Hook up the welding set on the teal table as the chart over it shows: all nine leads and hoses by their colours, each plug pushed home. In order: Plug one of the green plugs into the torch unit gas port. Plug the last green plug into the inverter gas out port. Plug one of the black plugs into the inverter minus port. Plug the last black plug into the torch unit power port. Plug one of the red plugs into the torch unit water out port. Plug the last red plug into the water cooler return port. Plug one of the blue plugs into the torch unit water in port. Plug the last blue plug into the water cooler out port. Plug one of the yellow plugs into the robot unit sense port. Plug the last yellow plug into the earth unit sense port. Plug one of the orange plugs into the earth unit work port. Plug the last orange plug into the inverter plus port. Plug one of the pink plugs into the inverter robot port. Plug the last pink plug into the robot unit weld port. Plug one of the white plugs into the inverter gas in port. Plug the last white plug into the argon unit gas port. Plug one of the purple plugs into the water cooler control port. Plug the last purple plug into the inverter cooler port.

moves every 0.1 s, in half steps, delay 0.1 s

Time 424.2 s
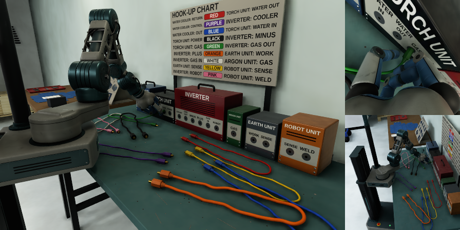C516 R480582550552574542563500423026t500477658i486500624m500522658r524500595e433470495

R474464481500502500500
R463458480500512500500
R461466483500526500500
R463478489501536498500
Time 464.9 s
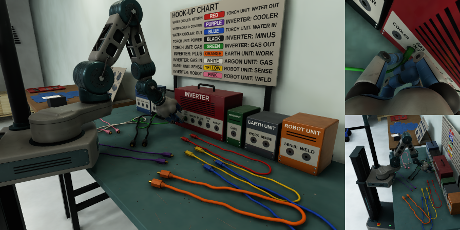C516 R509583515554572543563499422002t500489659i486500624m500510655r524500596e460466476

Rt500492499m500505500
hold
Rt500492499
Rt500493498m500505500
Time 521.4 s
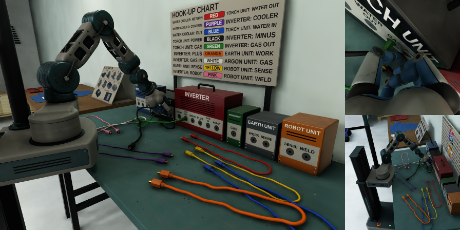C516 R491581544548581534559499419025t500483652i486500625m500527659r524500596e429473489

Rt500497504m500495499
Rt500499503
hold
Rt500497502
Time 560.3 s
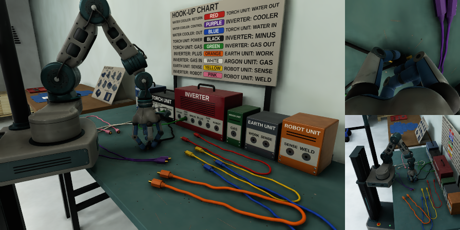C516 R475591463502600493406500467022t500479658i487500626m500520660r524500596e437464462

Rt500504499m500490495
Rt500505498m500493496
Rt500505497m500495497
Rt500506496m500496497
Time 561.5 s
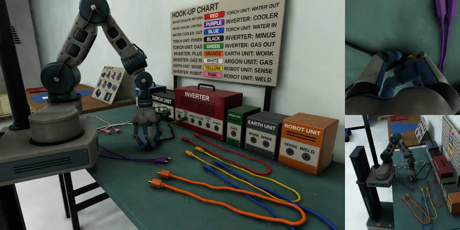C516 R475591464503600493406500467018t500484660i487500626m500521659r524500596e437464462

hold
Rt500501498
Rt500503497
Rt500505496
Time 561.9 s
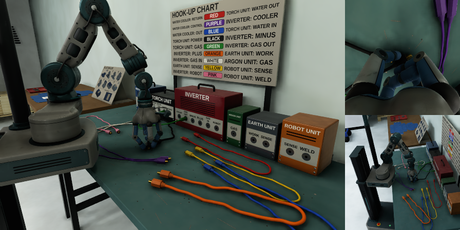C516 R475592464503600493406500467018t500481658i487500626m500518658r524500596e437465462

Rt500509494
Rt500511495m500495500
Rt500514495m500489495
Rt500512497
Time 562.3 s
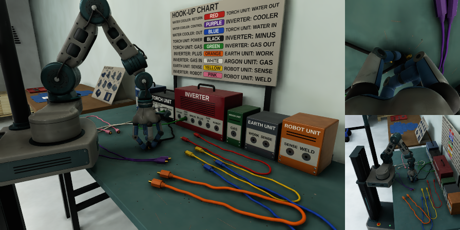C516 R475591464503600493406500467017t500483657i487500626m500519659r524500596e437465462

Rt500511498
Rt500512497
hold
Rt500512493
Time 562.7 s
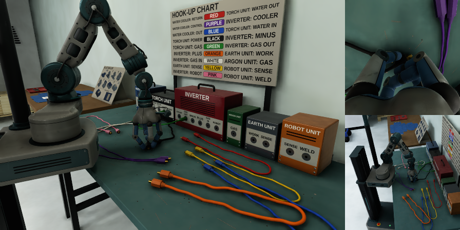C516 R475591464503600493406500467017t500485659i487500626m500521659r524500596e437465462

hold
hold
hold
R503486499
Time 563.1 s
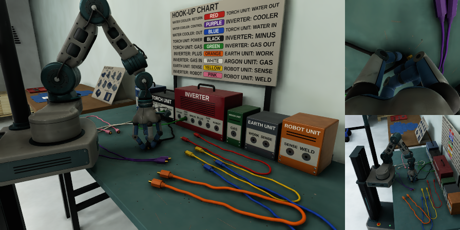C516 R475591464503600493406500467017t500485658i487500626m500521659r524500596e437465462

R506472501500498500500
R517464503498488499500
R527466506494478499500
R536472509489470496500
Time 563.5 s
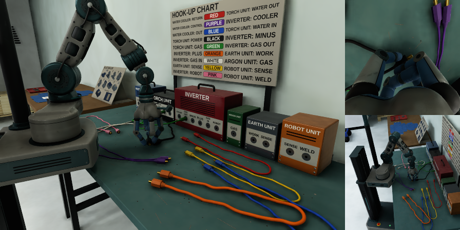C516 R478585464504600492409500460017t500486657i487500626m500522660r524500596e434462462

R541480509484464491500
R543488510482462488500
R547494510477460483500
R547502510475458479500
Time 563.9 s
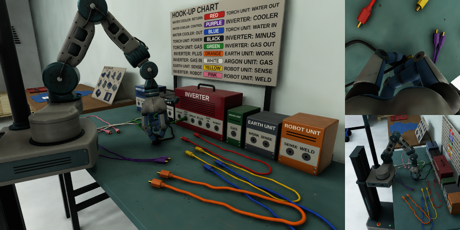C516 R488582466515597482423500437017t500486657i487500626m500522660r524500596e434463467

R547506510473458474500
R544514508475460470500
R538518505478462470500
R532522504480464470500
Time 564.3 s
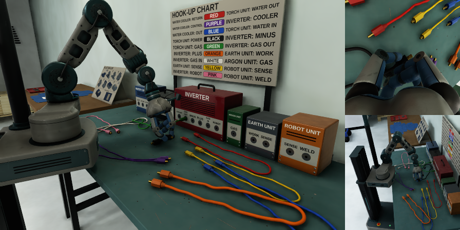C516 R497584467536589474441500419017t500486657i487500626m500522660r524500596e434466472

R527524501482468470500e502540529
R519528499485472469500
R514528496488476473500
R511526497494484483500
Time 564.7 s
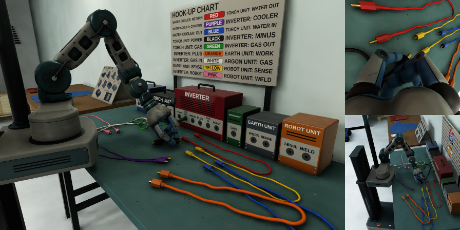C516 R503589468561575474462499408017t500486657i487500626m500522660r524500596e436476480

R508520498498492492500
R502512497t500498500
Rt500497500r500500503
Rt500497500r499500506
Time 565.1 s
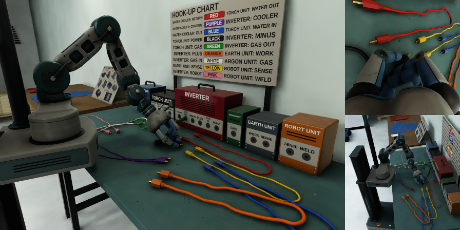C516 R504592467564573476465500406019t500482658i487500625m500520659r524500596e438479481

R500502500t500502499m500490496r498500508
Rt500508497i499500499r498500509
Rt500514495r498500506
Rt500517493m501493497r499500504
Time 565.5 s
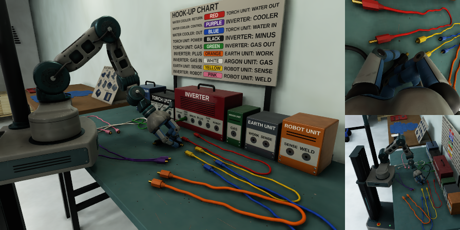C516 R504592467565572476465500406018t500479659i487500626m500516658r524500597e438479481

R500502500500504500500t500505498r500500501
R503502504502512501500t500508497m500491496r500500503
R503504506501514503500t500509495i500500501r500500504
R502504505501510503500t500513494m500489495r499500506
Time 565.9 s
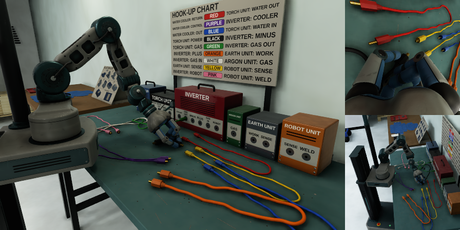C516 R504592468562573472460500409018t500481659i487500625m500518659r524500596e438480482

Rt500515493r499500507
Rt500516492m500487494r499500508
Rt500517492r500500504
hold
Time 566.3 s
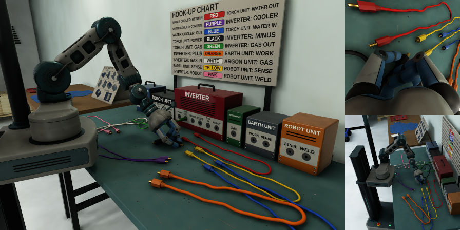C516 R504592468562573471458500409017t500483658i487500625m500519659r524500597e438480482

Rt500504500m500498499r500500502
Rt500506499
Rt500508498r500500502
Rt500511496m500496498
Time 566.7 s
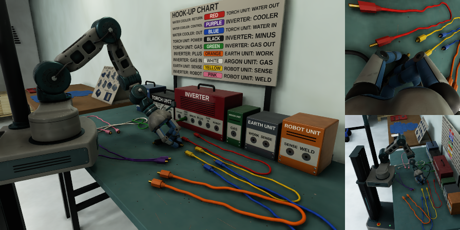C516 R504592468562573472458500409019t500484659i487500626m500521659r524500597e438480483

Rt500512494
Rt500512492m500497498
hold
Rt500500499
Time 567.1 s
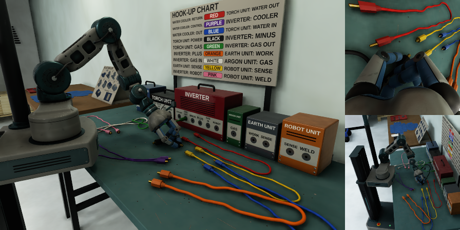C516 R504592468562573472458500409018t500487657i487500626m500525659r524500597e438480482

Rt500498500m500495498
Rt500498501m500496498r499500503
Rm500497499r499500505
Rt500502500r498500506
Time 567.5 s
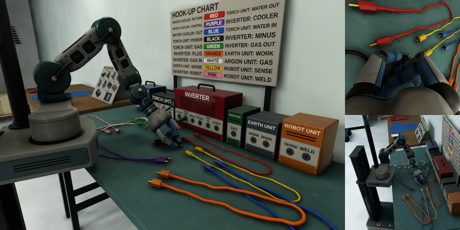C516 R504592468561574471458500409021t500484658i487500626m500524659r524500596e438480482

Rt500505499m500498499r498500508
Rt500506499r498500509
Rt500507498r497500509
R499502497t500507497r497500510
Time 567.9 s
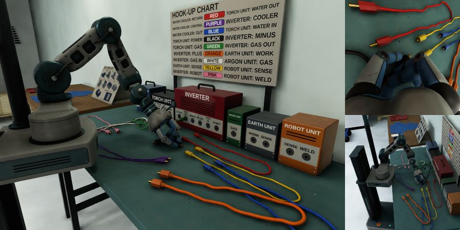C516 R504592468561574472458500409020t500486659i487500626m500525659r524500597e438480482

Rt500506496
R501502498
hold
Rt500499500r500500501
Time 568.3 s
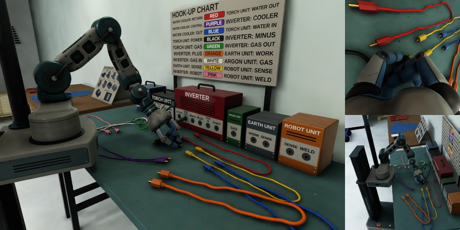C516 R504592468561574472458500409020t500487658i487500626m500526659r524500598e438480482

Rm500497499
Rt500497499m500494498r500500502
Rt500496498m500491497r500500504
Rm500491498r500500506
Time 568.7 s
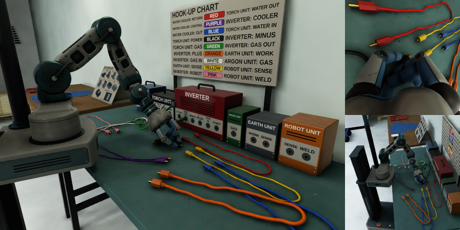C516 R504592468561574472458500409022t500483657i487500626m500524658r524500597e438480482

Rt500499499m500493498
Rt500502501i499500499m500496499
Rt500505502r500500503
Rt500508501r500500502
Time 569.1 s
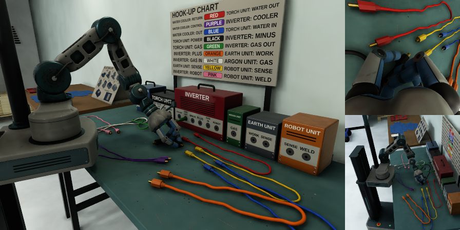C516 R504592468561574472458500409020t500482658i487500627m500521658r524500597e438480482

hold
Rt500501498r499500501
Rt500499497
Rt500496498
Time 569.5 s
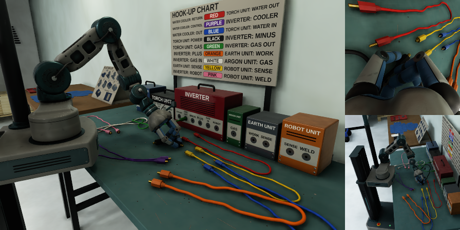C516 R504592468562573472458500409020t500483659i488500627m500522659r524500597e438480482

Rt500499497r499500504
Rt500503497m500496499r499500506
Rt500507497m500496499r499500507
hold
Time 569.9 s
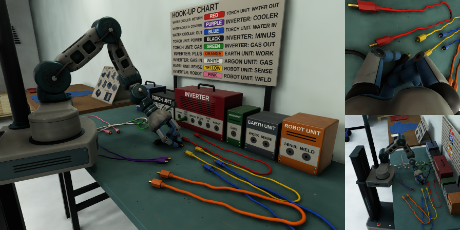C516 R504592468561574472458500409021t500481656i487500626m500521658r524500597e438480482

Rt500504502m500491497r500500502
Rt500508501m500489495r500500503
Rt500508501r500500504
Rt500509499r499500506
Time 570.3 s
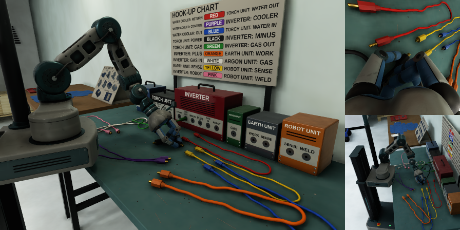C516 R504592468562574472458500409018t500483659i487500627m500520658r524500597e438480482

Rt500510496r500500503
Rt500508494r500500501
Rt500501496
hold
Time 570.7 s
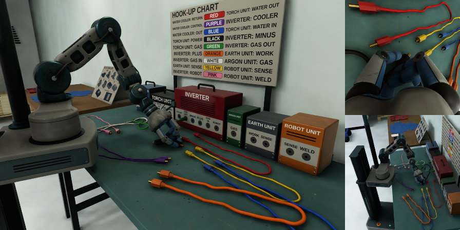C516 R504592468562573472458500409019t500483659i487500626m500520658r524500597e438480482

Rt500502498
Rt500505498r499500504
Rt500508497m500491496r499500505
Rt500510496r498500507
Rt500512495r498500508
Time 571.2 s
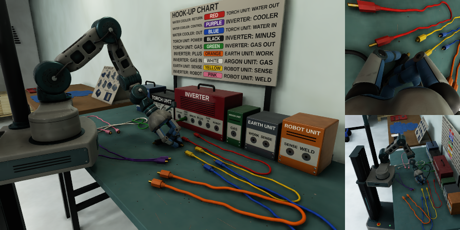C516 R504592468561574472458500409019t500482658i487500626m500519658r524500597e438480482

R500500500t500514494
R500488504
R500472509t500502499r500500502
R501464514501490498500r500500501
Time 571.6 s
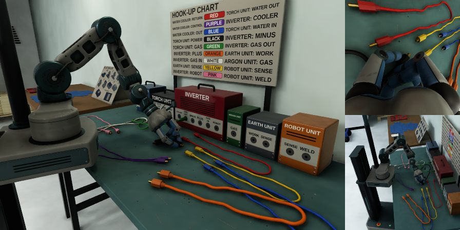C516 R504591468561574472458500409018t500484658i487500626m500521658r523500597e438479482

R501466519500478500500t500502498
R503472524500468500500t500505497
R502476529500462500500t500508496
R503480531500456500500t500510495
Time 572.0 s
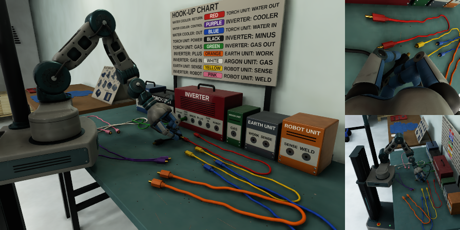C516 R505585473565574480471500404019t500481658i487500627m500519658r524500597e433473479

R506482535500452500500
R508484539500448500500
R511486543502444501500
R512488545501442503500
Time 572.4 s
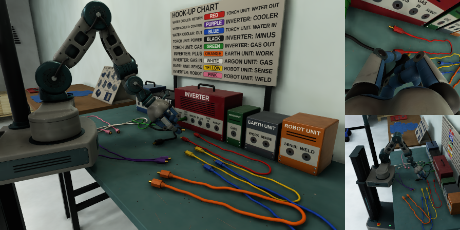C516 R506581482567574505509499400018t500483657i487500626m500520658r524500597e434466469

R515490547502440501500e532492451
R517494548502440501500e537504454
R519496545502444501500
R521498541502448501500
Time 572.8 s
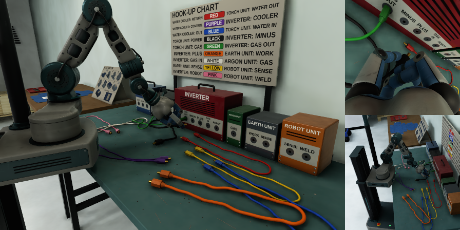C516 R508579492559574532548499412018t500483657i487500626m500521658r524500597e441466462

R520502538502450501500
R520506534502454501500
R521508528502460501500
R520510525501470503500
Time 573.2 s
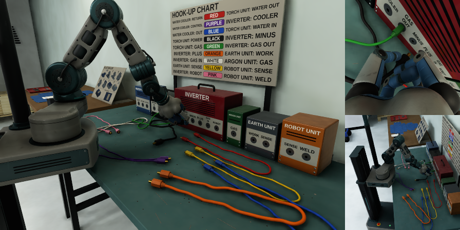C516 R512579500547574547571499430018t500483657i487500627m500521658r524500597e448469458

R519510520501482503500
R511508513502490501500
hold
hold
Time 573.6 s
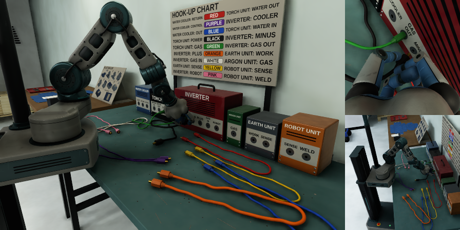C516 R515581504539574554581500442018t500483657i487500627m500521658r524500597e456472458

hold
R504500505500508500500
R508500511501514498500
R507498513501512498500
